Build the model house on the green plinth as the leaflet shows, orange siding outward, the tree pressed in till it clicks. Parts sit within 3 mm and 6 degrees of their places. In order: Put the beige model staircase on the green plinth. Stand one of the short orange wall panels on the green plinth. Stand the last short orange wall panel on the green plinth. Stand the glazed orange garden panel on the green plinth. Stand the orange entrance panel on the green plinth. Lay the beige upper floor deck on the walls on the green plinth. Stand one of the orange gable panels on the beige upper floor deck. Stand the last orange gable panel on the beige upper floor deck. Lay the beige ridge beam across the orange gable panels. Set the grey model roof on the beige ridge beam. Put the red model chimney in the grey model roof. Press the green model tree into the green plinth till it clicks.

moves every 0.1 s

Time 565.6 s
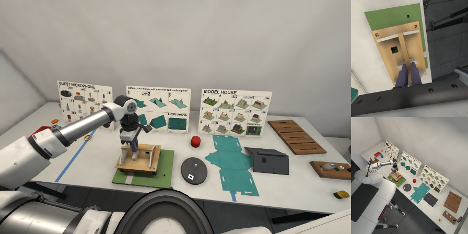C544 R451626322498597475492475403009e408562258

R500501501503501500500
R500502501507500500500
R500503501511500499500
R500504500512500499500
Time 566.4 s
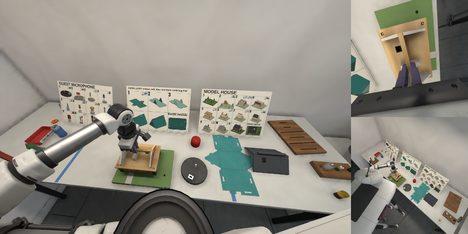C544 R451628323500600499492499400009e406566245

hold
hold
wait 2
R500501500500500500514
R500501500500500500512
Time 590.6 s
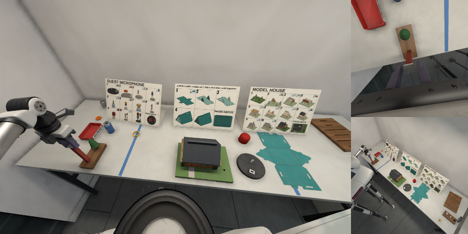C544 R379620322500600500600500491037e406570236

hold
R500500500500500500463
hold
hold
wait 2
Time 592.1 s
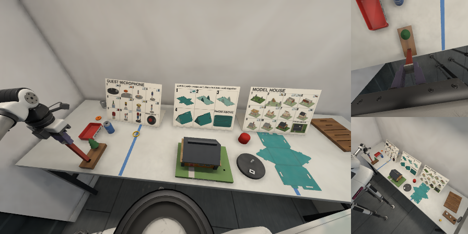C544 R379610322500600500600500491022e407565237

R500490500
hold
hold
hold
R508492501500503500500
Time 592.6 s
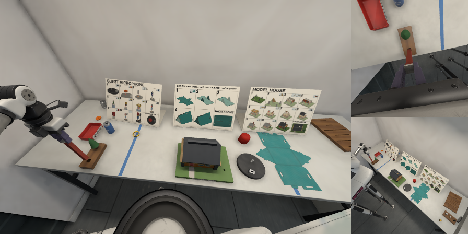C544 R379608322500600500600500491022e407564237

R518483502500507500500
R529474502500510501500
R536470502499512500500e506474498
R543469503499514500500e508469497
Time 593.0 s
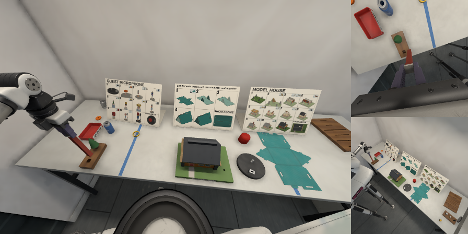C544 R389599323499600500598501479022e408558236

R548472504500516499500
R552477504500516499500
R554482504500516499500
R556486505500516500500
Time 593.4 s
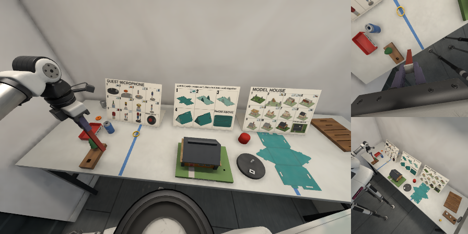C544 R412589325500600500589500455022e410550237

R557489505500515499500
R557490504499515499500
R557490504499515499500
R556490505500515500500
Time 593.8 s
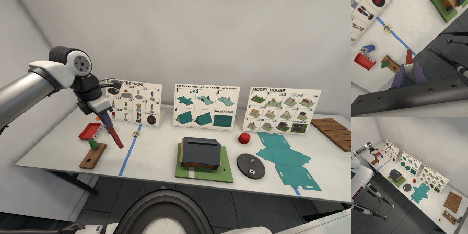C544 R435585327500600499578500437022e411547242

R557490505500515499500
R557490504500516499500
R557490504500516499500e504495532
R556490505500515500500e505495536
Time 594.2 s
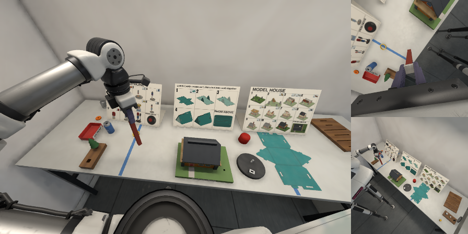C544 R456581329500600500564500423022e412543252

R556491505500515500500
R556490505500515499500
R557490504500515499500
R557490504500515499500
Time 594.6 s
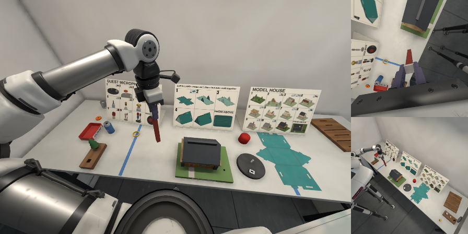C544 R478577331500600500547500412022e417539268

R556491505500515500500
R556490505500515499500e525492546
R556490505500515499500e526502552
R556490505500515499500e530506554
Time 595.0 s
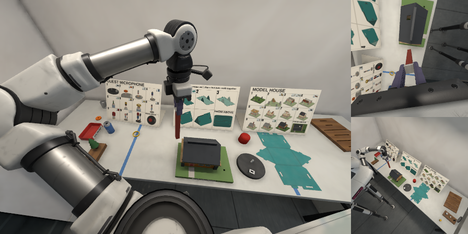C544 R504573333500600499524499403022e427536287

R556491505500516500500e537499549
R557490504500516500500
R556490504500515500500
R554492504500515499500e544504541
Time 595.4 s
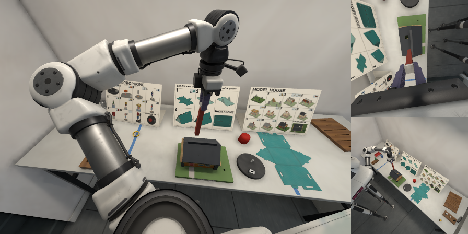C544 R524569334499600499505499400022e443533304

R550498504500514499500e541511539
R535513503500510499500
R519526502
R506530500
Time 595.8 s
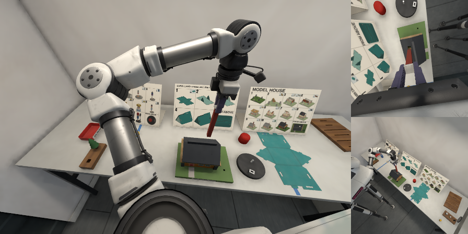C544 R540575336500600499491499400022e454538316

R501526500
R500515500
R500505500
hold
hold
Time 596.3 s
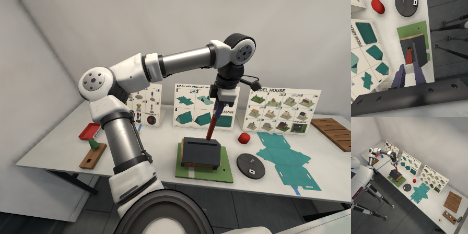C544 R540580336500600499491499400022e454541317

hold
R502507499500501501500
R505513497
R504516497
R502515499
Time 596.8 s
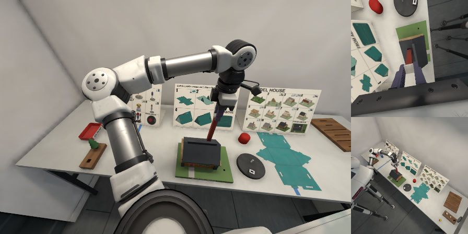C544 R541584335499600499490499400022e454542318

R500519500
R500524500
R500526500
R500524500
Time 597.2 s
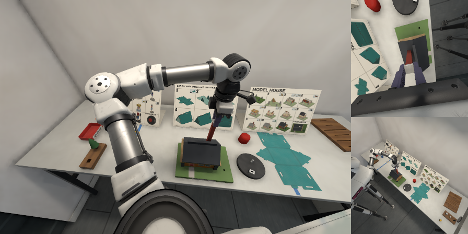C544 R541593335499600499490499400022e453546319

R499518500
R500512499
R500509500
R500507500
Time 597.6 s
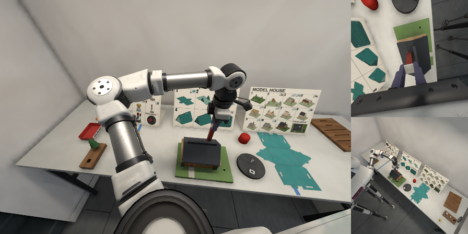C544 R541599335499600499491499400022e453548320

R500504500
hold
hold
R500509500
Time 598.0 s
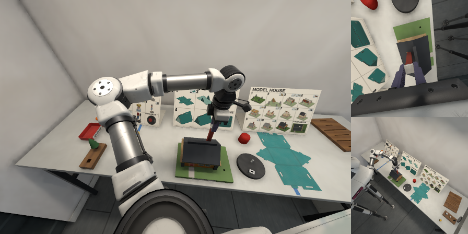C544 R541601335499600499491499400022e453549320

R500519500
R500526500
R500525500
R500523499
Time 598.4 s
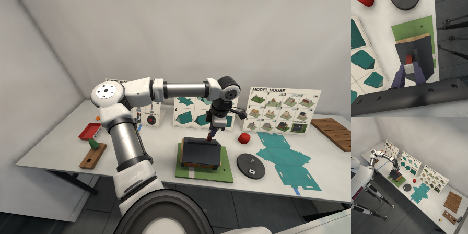C544 R541609335499600499491499400022e452553321

R499519499
R499514500
R500510500
R500508500
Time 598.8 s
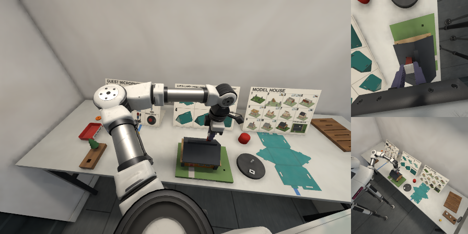C544 R541616335499600499491499400022e452555322

R500506500
R500506500
R500506499
hold
